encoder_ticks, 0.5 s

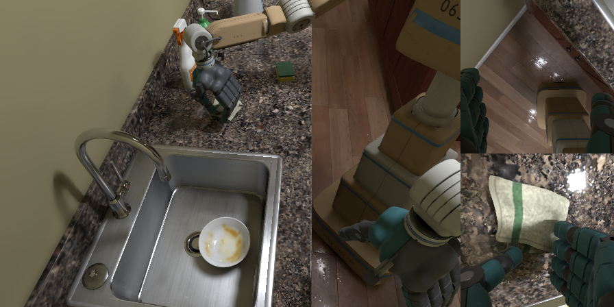R joints 40 36 51 -141 101 48, 577 -466 921, -8 14 -99, -53 83 16, 44, tips 0 -36 179, 43 33 183, 14 33 183, -14 33 183, -43 33 183. L joints 53 15 64 18 -115 99, 651 242 1037, 0 0 -100, 0 -100 0, 156, tips 0 97 180, 43 -93 183, 14 -93 183, -14 -93 183, -43 -93 183. Torso joints 630. Camera 974 258 1650, -32 -56 -77, -81 58 -8
2500,2463,2626,439,3197,2590,44,0,-36,179,43,33,183,14,33,183,-14,33,183,-43,33,183,2646,2221,2782,2249,739,3179,156,0,97,180,43,-93,183,14,-93,183,-14,-93,183,-43,-93,183,630

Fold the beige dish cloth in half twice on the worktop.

2501,2470,2648,437,3218,2545,55,0,-44,180,43,40,183,14,40,183,-14,40,183,-43,40,183,2646,2221,2781,2249,740,3179,156,0,97,180,43,-93,183,14,-93,183,-14,-93,183,-43,-93,183,630
